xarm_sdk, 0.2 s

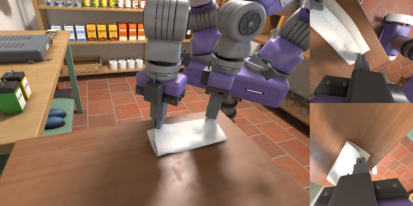R 528 -120 870, -1 0 -100, 1 -100 0, 1. L 420 -14 870, 0 0 -100, -100 0 0, 0. Camera 835 11 1137, -76 -35 -54, -45 89 6
right.set_servo_cartesian([527.5, -120.0, 870.2, -180.0, 0.3, 0.3])
right.set_gripper_position(10)
left.set_servo_cartesian([420.1, -13.6, 869.5, -180.0, -0.1, -89.8])
left.set_gripper_position(2)

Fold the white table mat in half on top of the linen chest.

right.set_servo_cartesian([521.5, -132.5, 856.2, -180.0, 0.3, 1.8])
right.set_gripper_position(0)
left.set_servo_cartesian([410.6, -28.5, 855.5, -180.0, -0.1, -88.3])
